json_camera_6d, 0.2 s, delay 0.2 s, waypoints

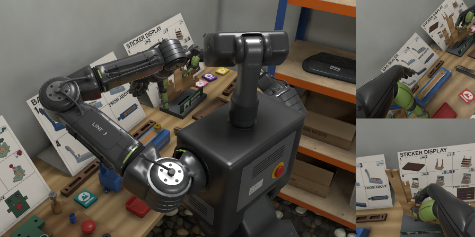R 21 -183 1541, -51 85 11, -62 -45 64, 1, tips 15 39 124, 23 55 125, 7 55 125, -10 41 56, -22 41 51. L -75 -60 1148, 0 80 60, 67 45 -60, 96, tips 15 12 123, 21 -106 124, 4 -106 125, -13 -107 122, -28 -104 102. Base. Camera 946, 0 -80 -60
{"right": {"position": [0.021, -0.183, 1.541], "rotation": [-0.593, -0.263, -0.761, -0.620, -0.454, 0.640], "gripper": 0.001, "thumb": [0.015, 0.039, 0.124], "index": [0.023, 0.055, 0.125], "middle": [0.007, 0.055, 0.125], "ring": [-0.010, 0.041, 0.056], "little": [-0.022, 0.041, 0.051]}, "left": {"position": [-0.075, -0.060, 1.148], "rotation": [0.745, -0.398, 0.536, 0.668, 0.446, -0.596], "gripper": 0.096, "thumb": [0.015, 0.012, 0.123], "index": [0.021, -0.106, 0.124], "middle": [0.004, -0.106, 0.125], "ring": [-0.013, -0.107, 0.122], "little": [-0.028, -0.104, 0.102]}, "base": [0.000, 0.000, 0.000]}

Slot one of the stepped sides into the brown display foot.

{"right": {"position": [0.034, -0.184, 1.529], "rotation": [-0.718, -0.383, -0.582, -0.351, -0.523, 0.777], "gripper": 0.000, "thumb": [0.017, 0.056, 0.118], "index": [0.022, 0.048, 0.123], "middle": [0.005, 0.047, 0.121], "ring": [-0.010, 0.043, 0.056], "little": [-0.022, 0.042, 0.050]}, "left": {"position": [-0.076, -0.060, 1.148], "rotation": [0.744, -0.400, 0.535, 0.668, 0.447, -0.595], "gripper": 0.096, "thumb": [0.015, 0.012, 0.123], "index": [0.021, -0.106, 0.124], "middle": [0.004, -0.106, 0.125], "ring": [-0.013, -0.107, 0.122], "little": [-0.028, -0.104, 0.102]}, "base": [0.000, 0.000, 0.000]}
